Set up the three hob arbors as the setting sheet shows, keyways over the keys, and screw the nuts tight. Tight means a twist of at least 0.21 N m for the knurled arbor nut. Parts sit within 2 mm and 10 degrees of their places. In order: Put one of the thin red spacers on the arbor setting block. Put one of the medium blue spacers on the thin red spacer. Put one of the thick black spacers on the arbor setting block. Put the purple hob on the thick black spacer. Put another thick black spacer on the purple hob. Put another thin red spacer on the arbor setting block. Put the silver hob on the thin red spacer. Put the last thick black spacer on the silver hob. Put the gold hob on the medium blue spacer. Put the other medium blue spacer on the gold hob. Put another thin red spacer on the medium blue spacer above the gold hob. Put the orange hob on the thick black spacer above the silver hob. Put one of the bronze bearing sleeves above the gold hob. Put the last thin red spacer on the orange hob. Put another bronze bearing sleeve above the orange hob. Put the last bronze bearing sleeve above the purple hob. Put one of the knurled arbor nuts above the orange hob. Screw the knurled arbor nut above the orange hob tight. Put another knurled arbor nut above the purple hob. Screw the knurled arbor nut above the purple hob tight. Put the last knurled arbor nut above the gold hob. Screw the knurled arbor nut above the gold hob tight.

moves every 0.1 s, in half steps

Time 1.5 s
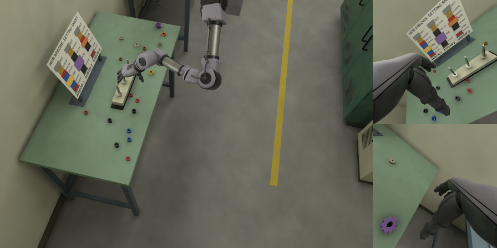C560 R451885716500600500402500522096t515488623i526605624m505606625r484606622l460602603e547823678 L437842520500600500598500478096t515512623i526395624m505394625r484394622l460398603e534788479

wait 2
Rr501490501l500498501
Rr504458494l505476507
Rr505436467l511447495
Rr504447447l512439468
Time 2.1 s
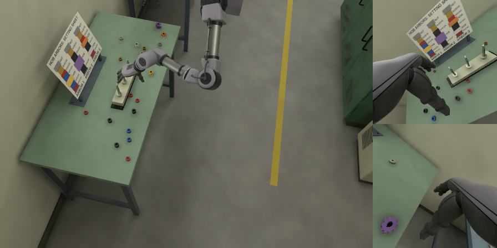C560 R451885716500600500402500522096t515488623i526605624m505606625r488552605l469563607e547823678 L437842520500600500598500478096t515512623i526395624m505394625r484394622l460398603e534788479

Rr501475456l508459453
Rr500495477l502487464
Rr500499493l499501484
Rr500500494l500501494
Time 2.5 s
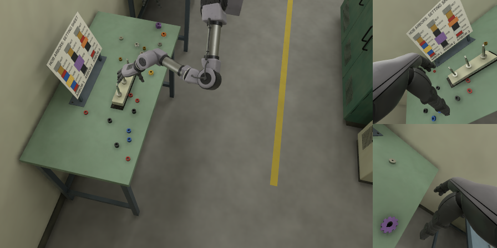C560 R451885717500600500402500522096t515488623i526605624m505606625r489539570l473537564e547823678 L437842520500600500598500478096t515512623i526395624m505394625r484394622l460398603e534788479

Rt500503501i500497501m500496500r500501496l500500496
Rt500507501i499493501m500493500
Rt500510501i499490501m500490500
Rt500511501i499489500m500489500
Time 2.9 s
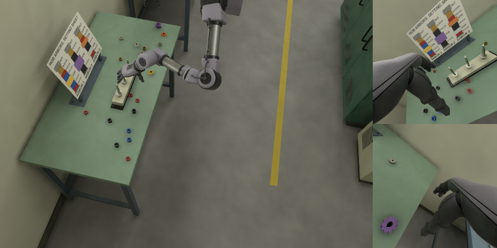C560 R451885717500600500402500522089t515494624i525598626m505600625r489540566l473537560e547823678 L437842520500600500598500478096t515512623i526395624m505394625r484394622l460398603e534788479

Rt500511500i499490500m500489500
Rt500511500i499490500m500489500
Rt500511500i499490500m500489500
Rt500511500i499490500m500489500
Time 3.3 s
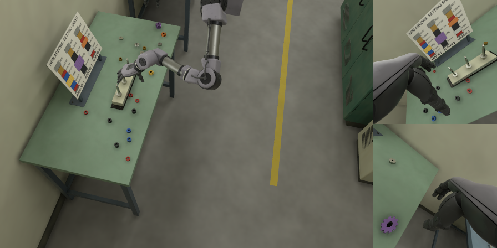C560 R451885717500600500402500522063t515507624i524585626m505586625r489540566l473537560e547823678 L437842520500600500598500478096t515512623i526395624m505394625r484394622l460398603e534788479

Rt500511500i499490500m500488500
Rt500501500i500499500m500499500
Rt500511499i500495499m500495499r500500498l500501498
Rt500499500i500497500m500498500r500501500l500501500
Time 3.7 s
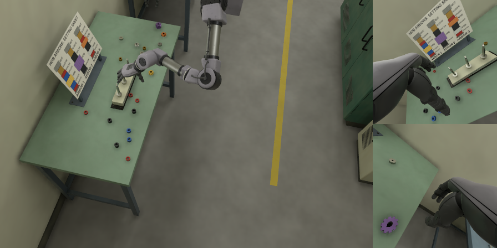C560 R451885717500600500402500522048t515515625i523579626m505578625r489540566l473537559e547823678 L437842520500600500598500478096t515512623i526395624m505394625r484394622l460398603e534788479

Rt500503500m500496500r500500501
Rt500506499i500496500m500497500r500500501l500500501
Rt501520496i499491498m500492498r500500497l500500498
Rt500501500i500499500m500499500r500500499l500499500 B501503505
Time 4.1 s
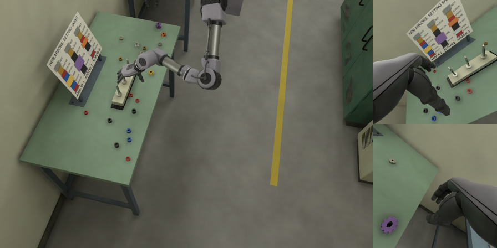C560 R451885717500600500402500522032t515525623i523572625m505573625r489540566l473538559e547823678 L437842520500600500598500478096t515512623i526395624m505394625r484394622l460398603e534788479

Ri500502500 B503507512
Rm500504501r500500502 B505512521
B507517529
B509521536
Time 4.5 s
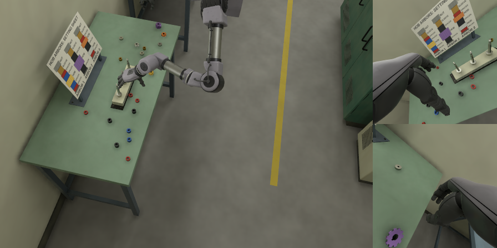C560 R442885707500600500401500517038t515520624i523574625m505574625r489540566l473537559e540823674 L438842510500600500599500483096t515512623i526395624m505394625r484394622l460398603e538788474

B510526544
B512530551
B513534558
B514537562
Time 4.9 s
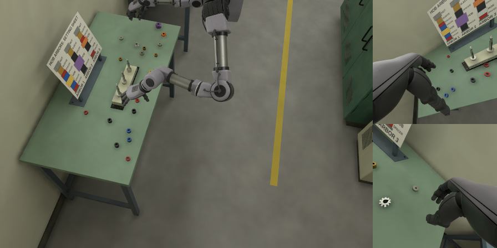C560 R421885678500600500400500503039t515520624i523574625m505574625r489540566l473537559e523823659 L446841482500600500600500498096t515512623i526395624m505394625r484394622l460398603e550788461

B515541569
B516544574
B516546577
B517548581
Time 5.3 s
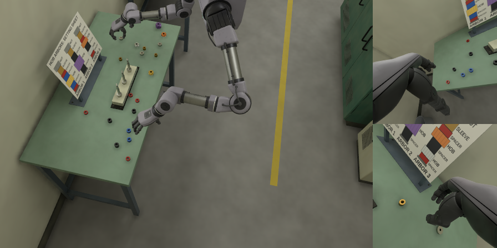C560 R399885631500600500402500482039t515520624i523574625m505574625r489540566l473537559e502823634 L464842445500600500598500519096t515512623i526395624m505394625r484394622l460398603e570788445

B518549584
B518551586
B518552588
B518551586
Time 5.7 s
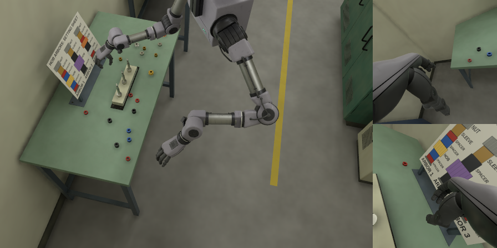C560 R386885570500600500409500458039t515520624i523574625m505574625r489540566l473537559e485823599 L495841406500600500591500542096t515512623i526395624m505394625r484394622l460398603e598788433

B518551586
B518551586
B517548582
B516547579
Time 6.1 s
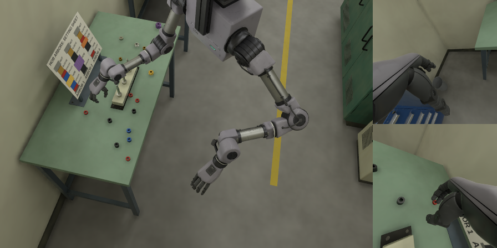C560 R388885509500600500423500437039t515520624i523574625m505574625r489540566l473537559e477823561 L535842377500600500577500563096t515512623i526395624m505394625r484394622l460398603e627788428

B516544574
B515542571
B514538565
B513535559
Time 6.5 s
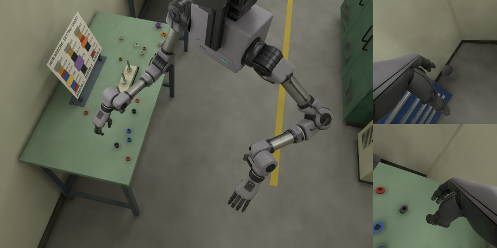C560 R402885460500600500437500422039t515520624i523574625m505574625r489540566l473537559e479823529 L572841360500600500563500578096t515512623i526395624m505394625r484394622l460398603e652788430

B513532554
B511527546
B509523539
B507518531
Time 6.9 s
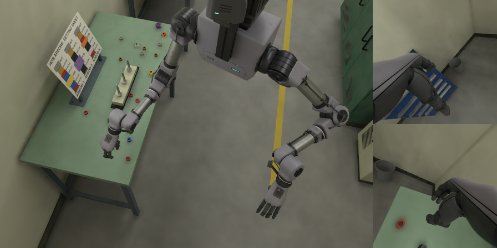C560 R417885428500600500449500414039t515520624i523574625m505574625r489540566l473537559e483823508 L599841354500600500551500586096t515512623i526395624m505394625r484394622l460398603e669788434

B506514524
B504508516
B502504507
hold
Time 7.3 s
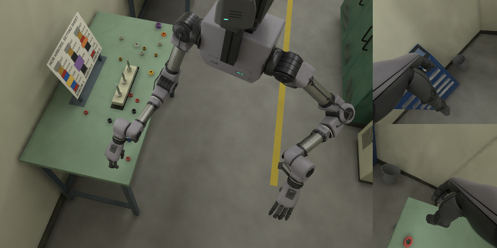C560 R424885417500600500453500412039t515520624i523574625m505574625r489540566l473537559e485823500 L609842352500600500547500588096t515512623i526395624m505394625r484394622l460398603e675788436

hold
hold
hold
hold
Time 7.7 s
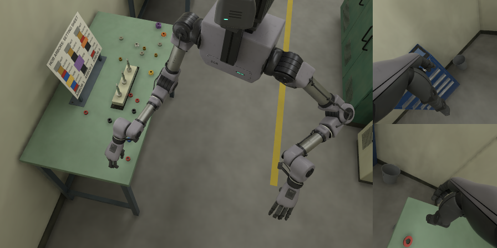C560 R423885418500600500453500412039t515520624i523574625m505574625r489540566l473537559e485823500 L609842352500600500547500588096t515512623i526395624m505394625r484394622l460398603e675788436

R502508507500492500500
R505518516500478500500
R513540538500452500500
R520558557500428500500
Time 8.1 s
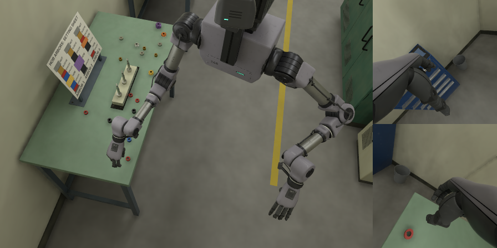C560 R425890423500600500476500403039t515520624i523574625m505574625r489540566l473537559e483823504 L609842352500600500547500588096t515512623i526395624m505394625r484394622l460398603e675788436

R520568567500418500500
R520566563500418500500
R515546545499440497500
R510526526499464497500
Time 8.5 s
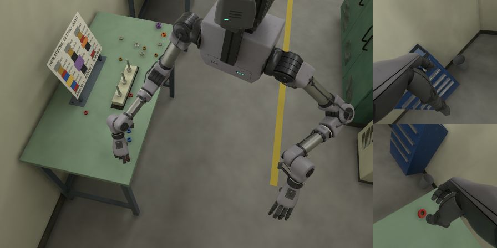C560 R429902434499600500525500403039t515520624i523574625m505574625r489540566l473537559e474820507 L609842352500600500547500588096t515512623i526395624m505394625r484394622l460398603e675788436

R505512512501484498500
hold
hold
hold
hold
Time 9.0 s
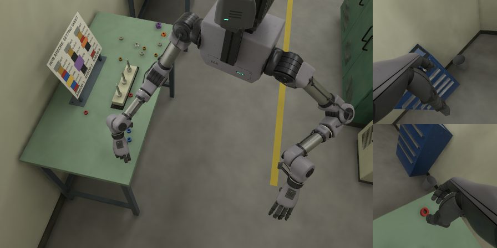C560 R429903435500600500529500404039t515520624i523574625m505574625r489540566l473537559e472819506 L609842352500600500547500588096t515512623i526395624m505394625r484394622l460398603e675788436

R500508500
R500520500
R503538499
R503550499
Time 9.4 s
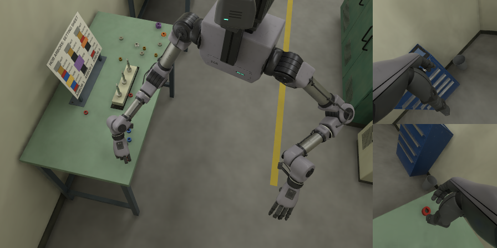C560 R430907435500600500529500404039t515520624i523574625m505574625r489540566l473537559e472819503 L609842352500600500547500588096t515512623i526395624m505394625r484394622l460398603e675788436

R502546501
R500528500
R500512500
hold
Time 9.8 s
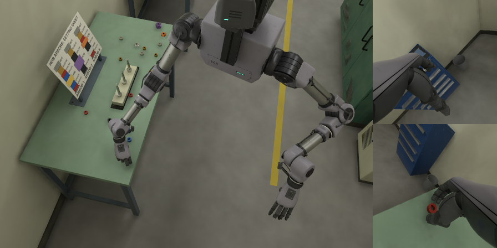C560 R430914435500600500529500404039t515520624i523574625m505574625r489540566l473537559e471817497 L609842352500600500547500588096t515512623i526395624m505394625r484394622l460398603e675788436

hold
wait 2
R500504500500498500500t500504500i500497500m500497500
R500508500t500506500i500496500m500495500
R500508500
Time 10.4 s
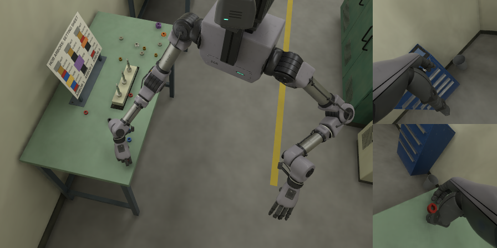C560 R429914435500600500530500405035t516522624i523572625m505572625r489540566l473537559e470817496 L609842352500600500547500588096t515512623i526395624m505394625r484394622l460398603e675788436

R504510501i500496500m500495500
Rt499505500i500496500m500495500
hold
Ri500496500m500495500
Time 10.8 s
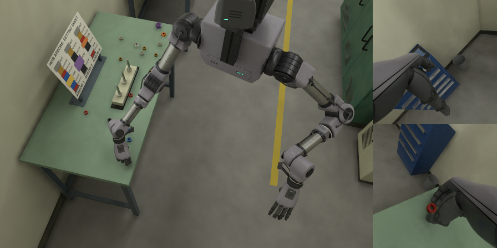C560 R429914435500600501530501404030t516522625i522568625m505566625r489540566l473537559e470817495 L609842352500600500547500588096t515512623i526395624m505394625r484394622l460398603e675788436

Rt499507499i500496500m500495500
Rt499507499i500496500m500495500
Rt499508499i500495500m500495500
Ri500495500m500495500
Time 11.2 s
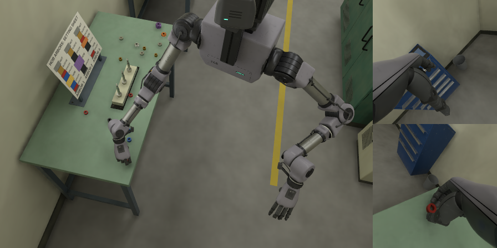C560 R429914434500600501530501405023t515524625i522565625m505560625r489540566l473537559e470817495 L609842352500600500547500588096t515512623i526395624m505394625r484394622l460398603e675788436

Rt500507500i500495500m500495500
Rt500501500i499494500m500500499
R502502507i499494500m500502500
R504490508t500507499i500497499m500497499
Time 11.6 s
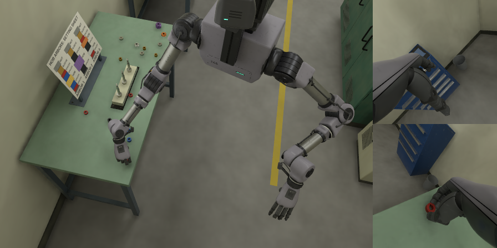C560 R430914434500600500530500405020t515525625i522562626m505558625r489540566l473537559e470817495 L609842352500600500547500588096t515512623i526395624m505394625r484394622l460398603e675788436

R503460511t501515496i500495497m500493498r500500497l500501498
R501428517500496500500t502522494i499493497m500490497l500500497
R500406544500486500500i499491497r500500497
R501400574500478500500i499489497r500500497l500500498
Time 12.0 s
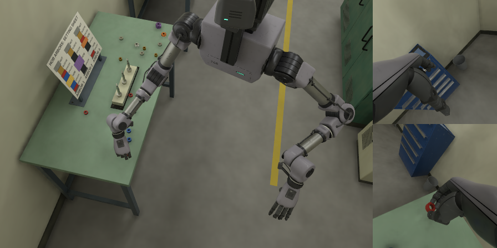C560 R430902439500600500533500406015t515529624i522563626m505556625r489540563l473537557e472819511 L609841352500600500547500588096t515512623i526395624m505394625r484394622l460398603e675788436

R504394600500470500500t501517495i499488496m500492496r500500497l500500498
R506396611498466499500l500500498
R505396615499462497500r500500497l500500498
R506400613501462498500
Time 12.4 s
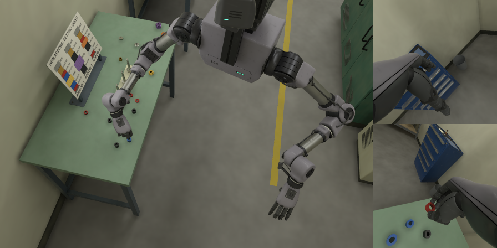C560 R431877464499600500557501418015t515529624i522562626m505555625r489540559l473537554e457799548 L609842352500600500547500588096t515512623i526395624m505394625r484394622l460398603e675788436

R506412607501466496500r500501497l500501498
R507434595501470496500
R506462565501478496500
R503482537501486498500r500501499l500501498
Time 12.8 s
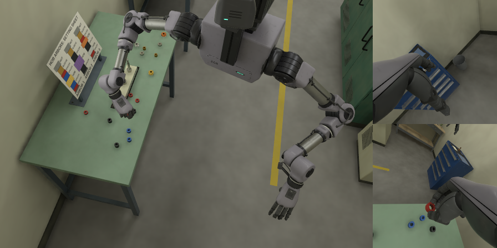C560 R432865480499600500571501429015t515529624i522562626m505555625r488541557l473538553e444776557 L609842353500600500547500588096t515512623i526395624m505394625r484394622l460398603e675788436

R502496513
Rt501512497i499492498m500495498r500501499
R499500502501500498500r500501499l500501499
R500500500
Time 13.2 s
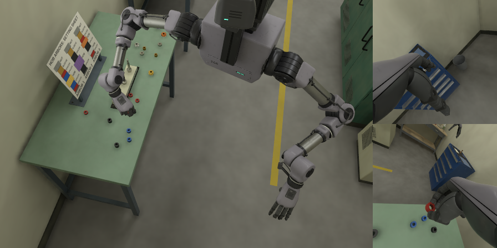C560 R433865481500600500572500431015t515528624i522563626m505555625r488542556l472539551e442773557 L609842352500600500547500588096t515512623i526395624m505394625r484394622l460398603e675788436

Rl500501500
B500499499
B499491490
B498478473
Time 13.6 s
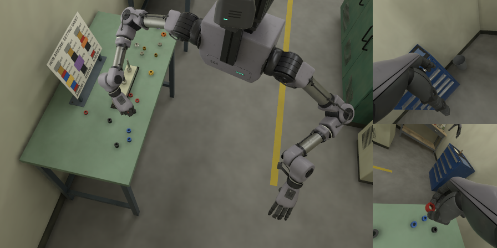C560 R432865483500600500572500430016t515528624i522563626m505555625r488543556l472540551e442773559 L607841352500600500548500588096t515512623i526395624m505394625r484394622l460398603e673788436

B497464455
B496453442
B495448438
B495449439
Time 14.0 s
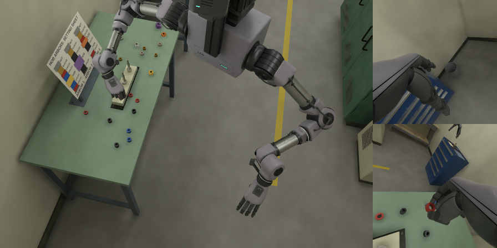C560 R417865513500600500560500420016t515528624i522563626m505555625r488543556l472540551e439773586 L570842357500600500560500580096t515512623i526395624m505394625r484394622l460398603e648788429

B496457448
B497470463
B499486482
hold
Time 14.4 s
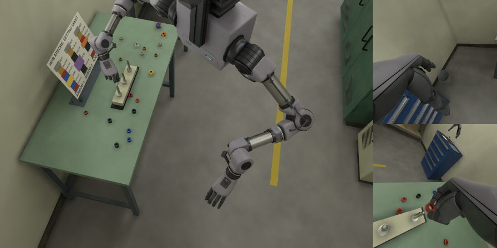C560 R409865538500600500551500414016t515528624i522563626m505555625r488543556l472540551e439773607 L543842366500600500569500572096t515512623i526395624m505394625r484394622l460398603e629788428

hold
hold
hold
hold
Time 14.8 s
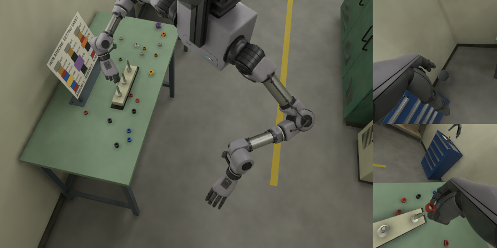C560 R409865536500600500551500414016t515528624i522563626m505555625r488543556l472540551e439773606 L544842365500600500569500572096t515512623i526395624m505394625r484394622l460398603e630788427

R499512502
R500522506
R503518505
hold
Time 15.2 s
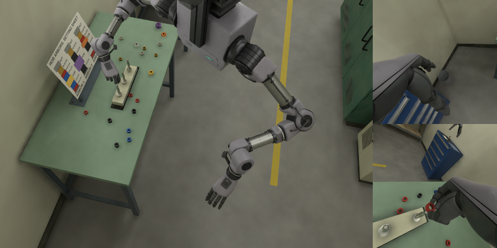C560 R409868537500600500551500414016t515528624i522563626m505555625r488543556l472540551e441777606 L544842365500600500569500572096t515512623i526395624m505394625r484394622l460398603e630788427

hold
hold
hold
R499504497500494500500
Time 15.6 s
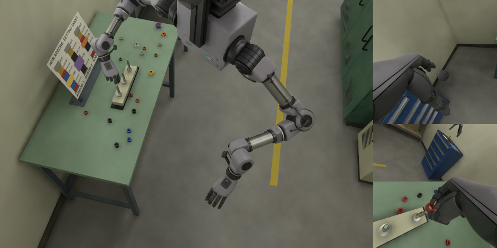C560 R409868537500600500551500414016t515528624i522563626m505555625r488543556l472540551e441777606 L544842365500600500569500572096t515512623i526395624m505394625r484394622l460398603e630788427

R496508494500488500500
R494510494500484500500
R494510494500484500500
R495510496500488500500
